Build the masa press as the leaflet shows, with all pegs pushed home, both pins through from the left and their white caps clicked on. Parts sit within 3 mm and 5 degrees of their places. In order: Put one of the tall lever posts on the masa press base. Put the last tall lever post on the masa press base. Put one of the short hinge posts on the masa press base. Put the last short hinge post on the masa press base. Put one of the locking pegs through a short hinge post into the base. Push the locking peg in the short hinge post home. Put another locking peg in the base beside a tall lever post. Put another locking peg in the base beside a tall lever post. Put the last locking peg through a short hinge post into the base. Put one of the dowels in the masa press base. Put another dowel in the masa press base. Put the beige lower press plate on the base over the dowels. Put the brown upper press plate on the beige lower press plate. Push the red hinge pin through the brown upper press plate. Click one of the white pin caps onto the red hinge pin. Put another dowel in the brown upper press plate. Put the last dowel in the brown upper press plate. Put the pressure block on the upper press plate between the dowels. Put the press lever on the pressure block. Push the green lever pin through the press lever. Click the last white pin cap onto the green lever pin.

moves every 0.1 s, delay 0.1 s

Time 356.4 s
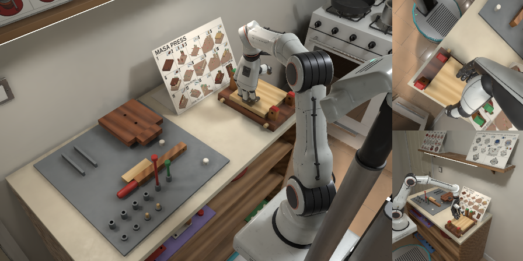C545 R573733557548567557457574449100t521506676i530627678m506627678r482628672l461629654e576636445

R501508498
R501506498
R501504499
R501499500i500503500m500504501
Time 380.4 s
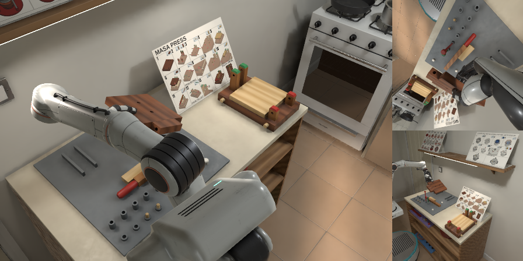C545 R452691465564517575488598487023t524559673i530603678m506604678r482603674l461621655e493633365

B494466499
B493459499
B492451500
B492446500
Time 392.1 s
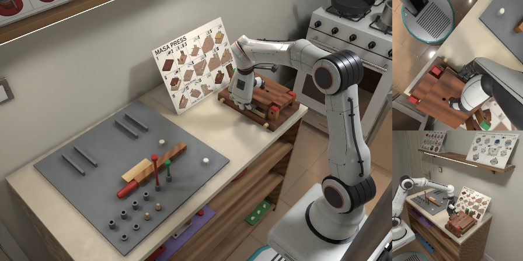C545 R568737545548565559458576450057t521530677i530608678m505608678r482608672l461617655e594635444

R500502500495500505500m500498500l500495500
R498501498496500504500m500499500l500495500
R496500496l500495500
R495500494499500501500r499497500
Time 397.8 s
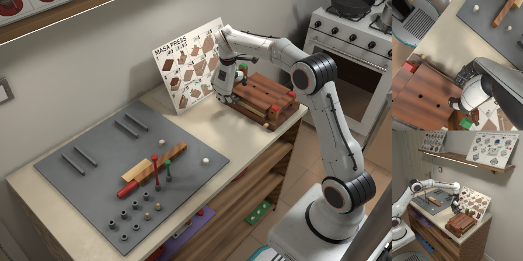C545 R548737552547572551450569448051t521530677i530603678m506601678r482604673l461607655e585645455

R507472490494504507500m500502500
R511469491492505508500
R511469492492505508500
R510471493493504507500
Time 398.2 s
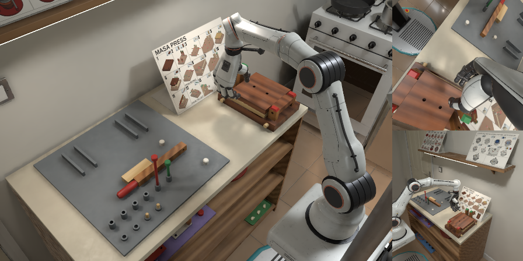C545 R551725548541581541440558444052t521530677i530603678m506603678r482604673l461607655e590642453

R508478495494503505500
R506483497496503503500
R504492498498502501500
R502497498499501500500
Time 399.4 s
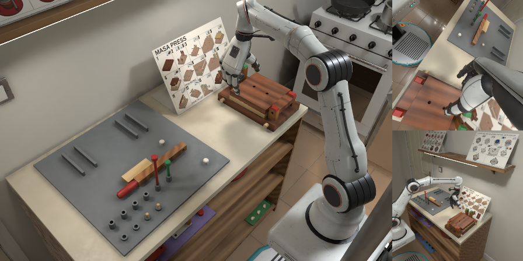C545 R554717545537587533434549443088t521493678i523642678m508562621r485559624l469560624e593641454

Rm500498488r501498472l500496463
Rm500500496r500501491l500501484
Rr500500497
R504499499500501501500t500510501i500496501r500500498l501500497
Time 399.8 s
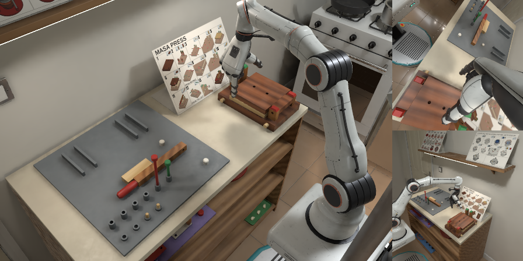C545 R554717545537587533434549443099t521485675i522648676m509562606r486557595l469555586e593642454

R510500498499502503500
R519501497499504507500t500508501i500497501
R528502496499506510500t500506500i500493501
R534502495499508512500t500506500i500492501
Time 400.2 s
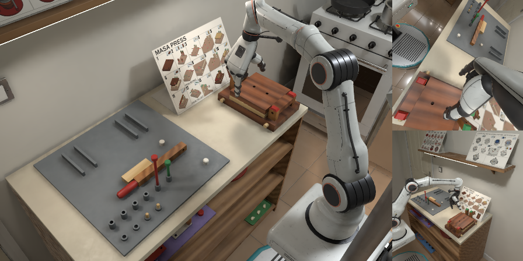C545 R561718544531590530427542447084t521496677i522642678m509562606r486557594l470555585e598638451

R536503495499509513500t500505500
R539503495499510514500t500506500i500497499
R539504494498509514500t500506500i500496500
R540503494498509513500t500506500i500496500
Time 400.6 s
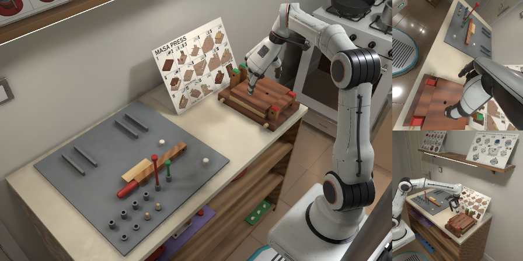C545 R576720542515596525413525457072t521504676i522634678m509562606r486557594l470555585e609633445

R540503493498509513500t500505500i500494500
R539502493498509513500t500505500
R539503493498510513500t500505500i500495500
R538503494499510513500t500505500i499495500
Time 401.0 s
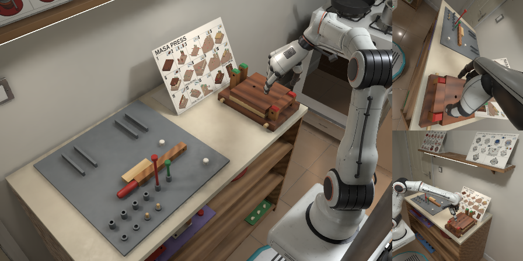C545 R592722539498598522405505470063t521510676i522628678m509562606r486557594l470555585e617632441

R539504495499509513500t500504500i499495500
R534507496498508511500t500504500i500495500
R530512496498507510500t500504500i500495500
R522517497498506508500t500504500i500495500
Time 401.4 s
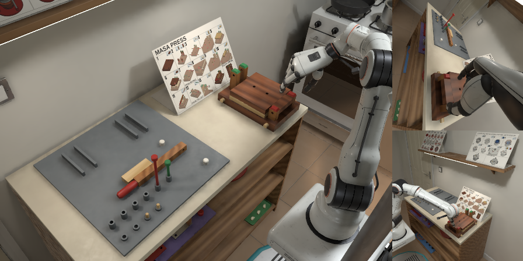C545 R607725537482596521403486482055t521515676i521621678m509562606r486557594l470555585e624632441

R514523499499504505500t500504500i500495500
R506528501500502502500t500504500i500495500
R501531501t500504500i500495500
R498528500t500504500i500495500
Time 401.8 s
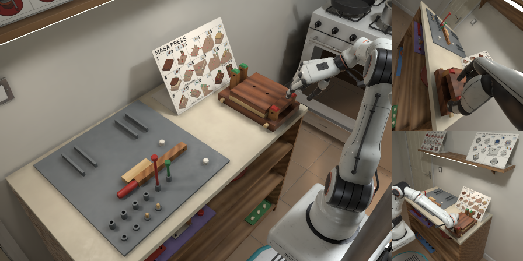C545 R610737538478595521403481486047t521520676i521615678m509562606r486557594l470555585e627635447

R497520500t500503500i500495500
R498511500t500503500i500495500
R500507499500500499500t500504500i500495500
Rt500504500
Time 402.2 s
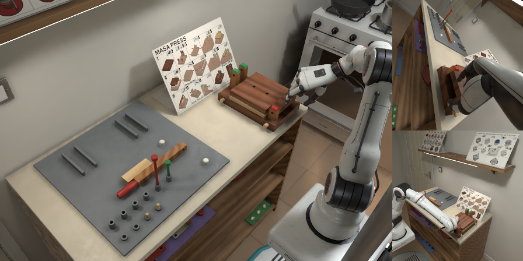C545 R610741538477595521403479486041t521524676i520612678m509562606r486557594l470555585e628636449

R499506500t500504500
Rt500504500
Rt500504500i501495500
R500506500t500504500
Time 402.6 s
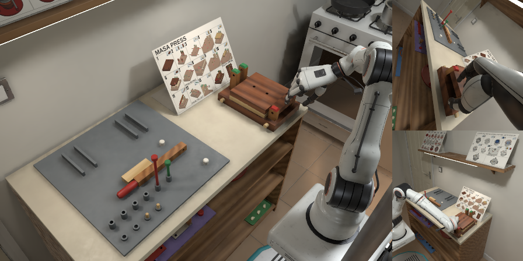C545 R609741538476595521403479486036t521529676i520611678m509562605r486557594l470555585e628637449

Rt500504500i501500500
Rt500504500
Rt500504500
Rt500503500i501500501
Rt500503500i501500501
Rt500503500
Rt500503500
Rt500503500
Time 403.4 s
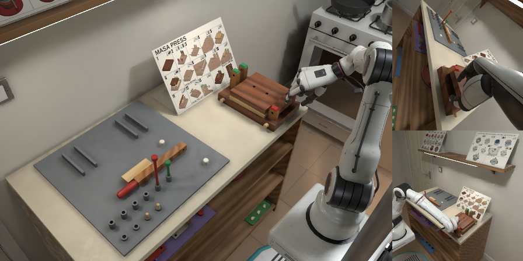C545 R610741538476595521403479486027t521538676i521612678m509562605r486557594l470555585e628637449

hold
Rt500502500
Rt500502500
Rt500502500
Rt500502500
Rt500502500
Rt500502500
Rt500502500
hold
Rt500502500
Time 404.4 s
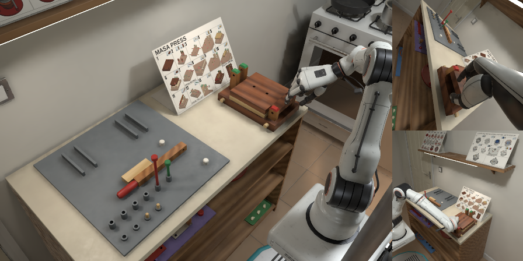C545 R610741538476595521403479486020t522545676i521612678m509562605r486557594l470555585e628637449

hold
hold
Rt499502500
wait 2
Rt500502500
hold
Rt500502500
Rt500502500
hold
Rt500502500
R499502499t500502500
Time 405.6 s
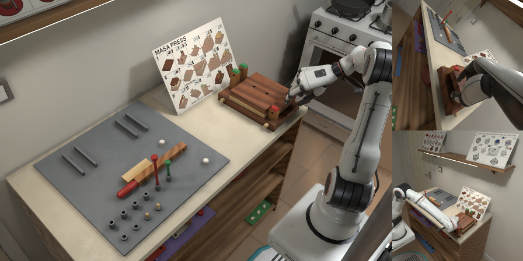C545 R610741538476595521403479486015t521550676i521612678m509562605r486557594l470555585e628637449

R499498499
R499496499t500502500
R500495498
Rt500502500
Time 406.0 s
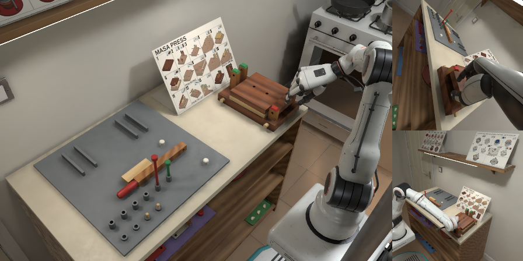C545 R610740538478595521403481486013t522553676i521612678m509562605r486557594l470555585e628636448

hold
R500499499t500502500
hold
Rt500502500
hold
Rt500502500
Rt499502500
hold
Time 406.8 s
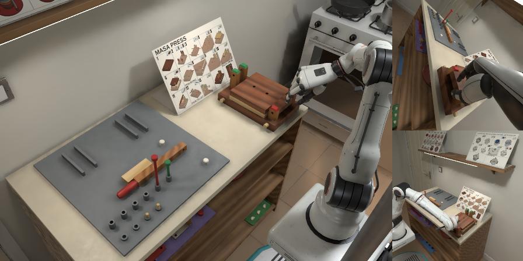C545 R610739538478595521403481486008t522557676i521612678m509562605r486557594l470555585e627636447

Rt500502500
Rt500502500
Rt500498500i500499500
Rt501505498i501491499m500500498r500501498l500500499
Rt500499500i500498500m501500500r500501500l501500500
R499499499t500501501i500495500m500500501
R498499499i499496500m500500501r500500501
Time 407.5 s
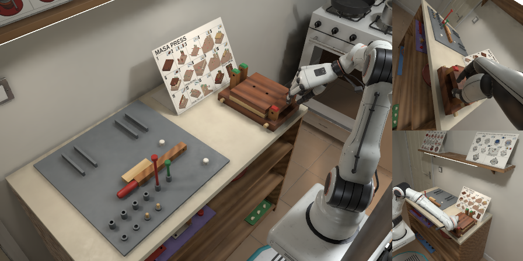C545 R610739538478595521403481486004t522560676i522608678m509562605r486557593l470555584e627636447

hold
Ri500495500
Ri500495500
hold
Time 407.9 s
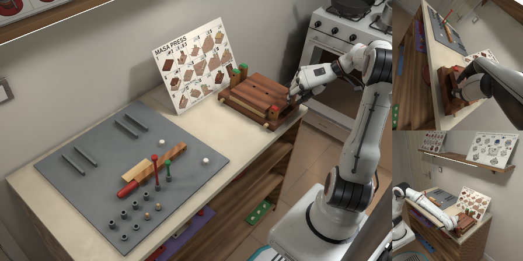C545 R609739538479595521403481486001t522559677i521602678m509562605r486557594l470555585e627635447

Ri500495500
Ri500495500
Ri500495500
Ri500495500
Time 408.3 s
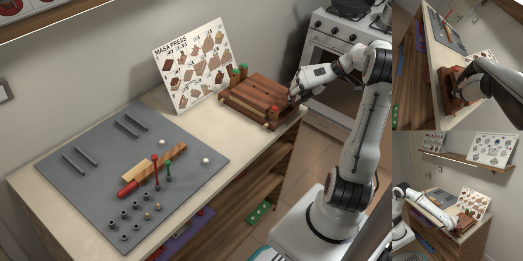C545 R609739538478595521403481486000t522559677i522596678m509562605r486557594l470555585e627635447

Ri500495500
Ri500495500
Ri500495500
Ri500495500
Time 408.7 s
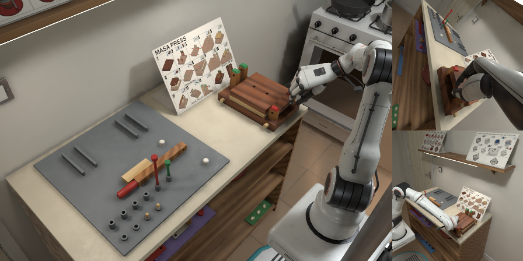C545 R609739538478595521403481486000t522559677i522590678m509562605r486557594l470555585e627635447

Ri500495500
Ri500494500
Ri501494500
Ri501494500
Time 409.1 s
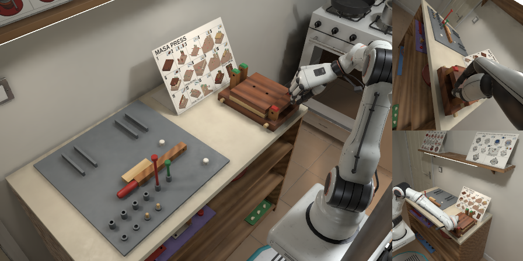C545 R609739538478595521403481486000t521560677i522584678m509562605r486557594l470555585e627635447

Ri501494500
Ri500494500
Ri501494500
Rt501512496i502488496m500500498r500500498l500500498
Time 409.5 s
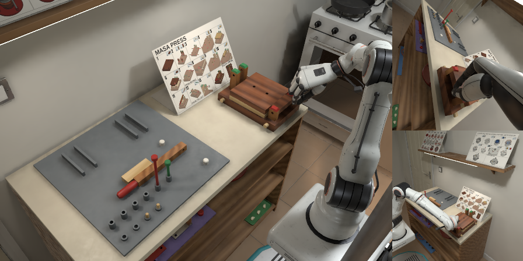C545 R609739538478595521403481486000t521559677i523578679m509562605r486557594l470555585e627635447

R500500499t501514495i502486495m500500496r500500496l500500497
R499501500t501515494i502486494m500500495r500500496l500500496
R499503500t503530487i505470486m500500495r500500496l501501496
R499503501t504531486i506469485m500500495r500500496l501501496
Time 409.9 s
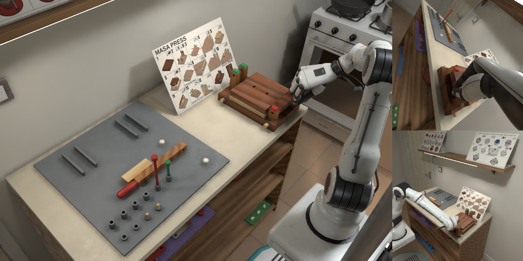C545 R609740538478595521403481486000t521560676i523575678m509562601r486557590l470556581e627636448

R499504501i505470486m500500496r500501496l501501497
R499504501m500500496r500501496l500501497
R499504501m500500496r500501496l500501497
R498503501m500500496r499501496l500501497
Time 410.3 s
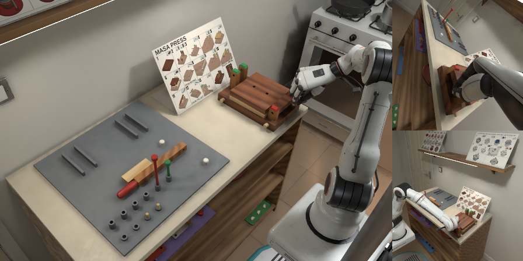C545 R609742539478595521403481486000t521561676i524575678m509562595r486558585l470557577e628637449

R497502501m500500496r499501497l500501497
R497501502m500501497r499501497
R498500502m500502498r500502498l500501498
R498499501m500502498
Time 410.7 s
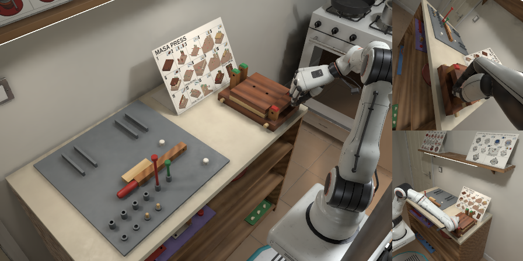C545 R608743540478595521403481486000t521561676i524575678m509563590r486559581l469559573e627637450

Rr500502499
hold
hold
R499499500
R498500500
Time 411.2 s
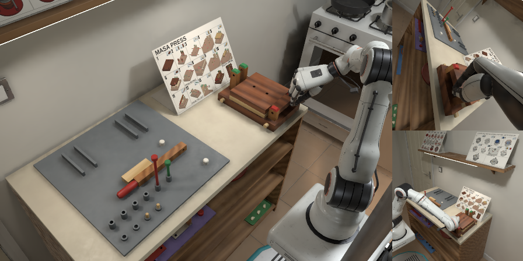C545 R608743540478595521403481486000t521561676i524575678m509564589r486561579l469559572e627637450

R498500501
R498499501
hold
hold
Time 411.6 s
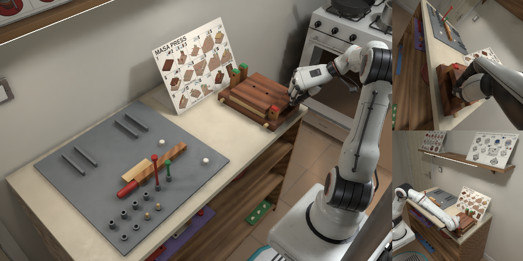C545 R607743541479595521403481486000t521561676i524575678m509564589r486561579l469559572e627637451

R499499500
R498499500
R498499501
R498499501
R498499500
hold
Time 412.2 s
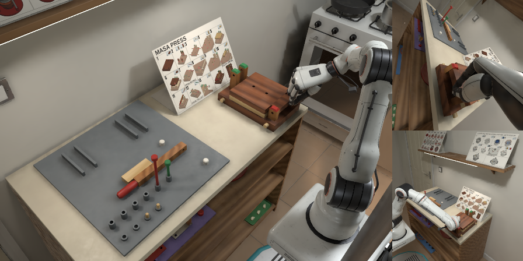C545 R607743541479595521403481486000t521561676i524575678m509564589r486561579l469559572e627637451

hold
hold
R502492496
R504484493500501500500
R501478489498502497500
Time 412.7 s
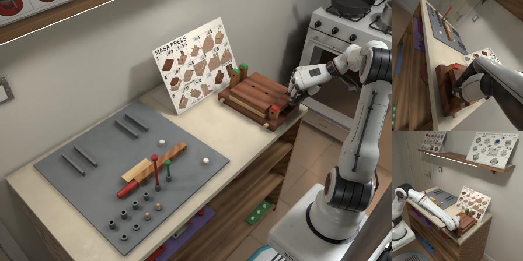C545 R607741540478595521403481486000t521561676i524575678m509564589r486561579l469559572e627636449

R495477485495504494500
R488478483493505490500
R484480483492506489500
R488487489494504493500
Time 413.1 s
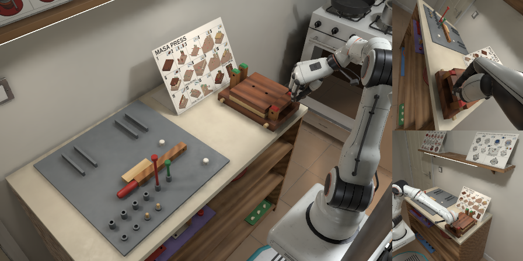C545 R605732534490598515401491494000t521561676i524575678m509564589r486561579l469559572e621631438

hold
hold
hold
R491491492496503495500t504529487
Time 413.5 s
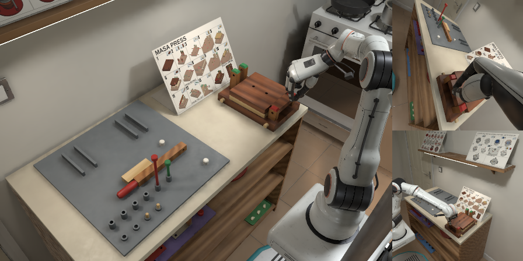C545 R603730532495599511400495496000t521561676i524575678m509564589r486561579l469559572e621630437

R482483484492506489500t502517493i502482492m500500503r500499502l501499502
R476479480491508487500t501492499i499505498m500498509r500498505l501499505
R476481481491509488500t502485500i498519501m500496512r500497511l502496508
R473484480492511491500t500477501i498521501m500498511r500498507l501497509
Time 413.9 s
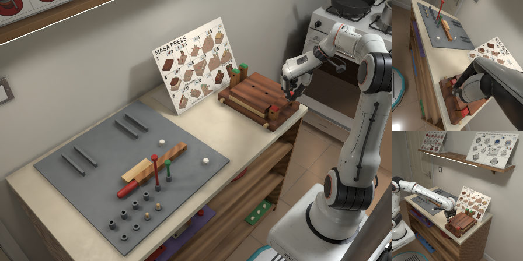C545 R596723525510600500401510506000t521558675i523577677m509563595r486559584l469558576e616628429

R471487479493512494500i498517501m500500507
R469490476493514496500m500500503r500500503l500500504
R466491475494516498500m500500502
R465493476495517499500r500500503
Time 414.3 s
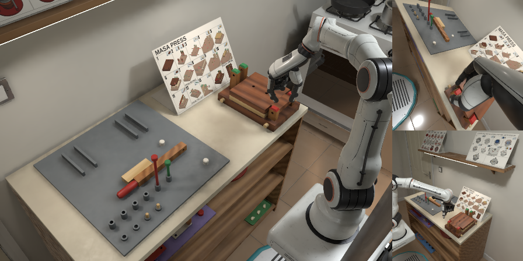C545 R584718515518597486405521523021t521537677i521597678m509561605r486557591l470555584e614626421

R464492476495517499500t500499500r500500502
R465492476495517499500
R466491475496517499500
R468491476496517499500
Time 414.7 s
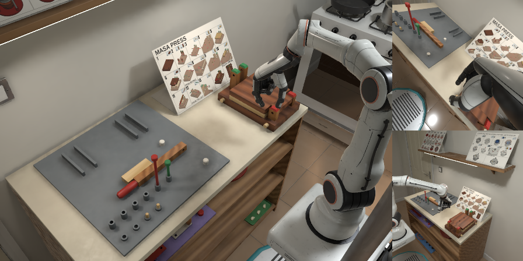C545 R568715504516595474415526545022t521536677i521597678m509561605r486557593l470555585e614625411

R468491476495517500500
R466491475495517500500
R465492474496517500500
R465492473498517501500
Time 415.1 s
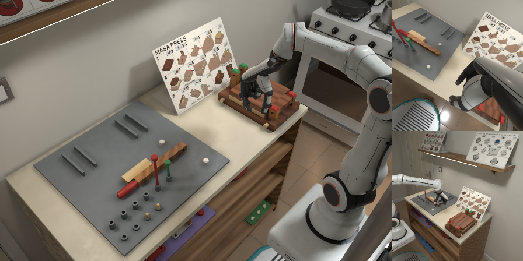C545 R553711492510593464429532563022t521536677i521597678m509561605r486557593l470555585e616625405

R466492473500517503500
R465492472501517505500
R463492472501517506500
R462491472502517505500
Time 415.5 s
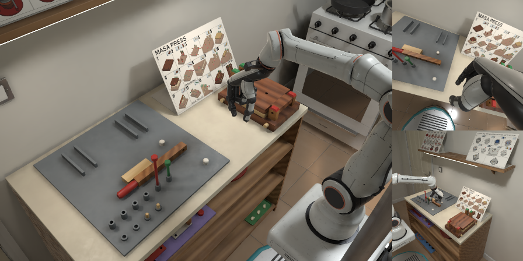C545 R537708480497593463446529579022t521536677i521597678m509561605r486557593l470555585e623626397

R463491472502517505500
R463491471502517506500
R463491470501518506500
R463491470501518506500
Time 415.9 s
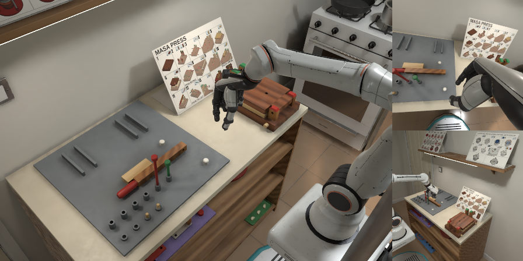C545 R520705468482593469467523591022t521536677i521597678m509561605r486557593l470555585e629627397

R465492472502516506500
R465495472503515507500
R464497472504514509500
R463499472506512511500
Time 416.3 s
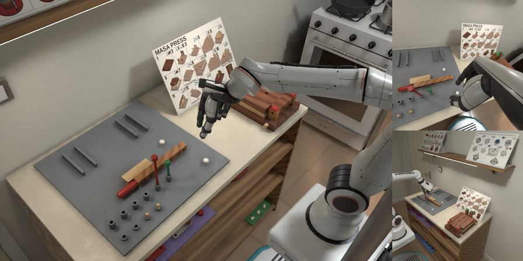C545 R503702456467592480488517598022t521536677i521597678m509561605r486557593l470555585e629626403

R462501472507511512500
R464504473507510512500
R466507476506509511500
R470512482505507509500
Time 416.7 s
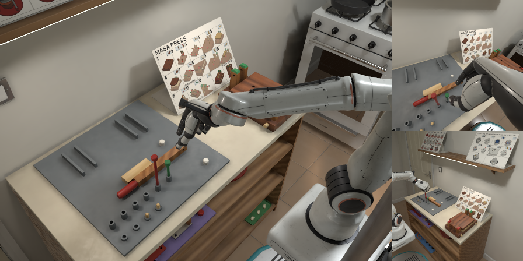C545 R486702445450587498503504600022t521536677i521597678m509561605r486557593l470555585e620625407

R473517489504505507500
R480519495
R488516499
R496509502
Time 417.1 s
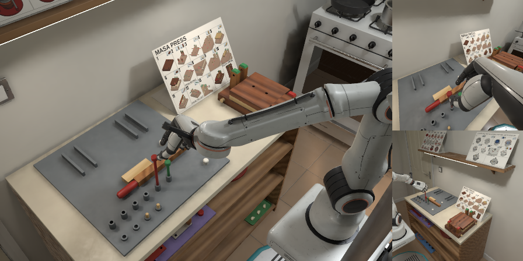C545 R474709440444583505509500600022t521536677i521597678m509561605r486557593l470555585e609625407

hold
hold
hold
R501499501
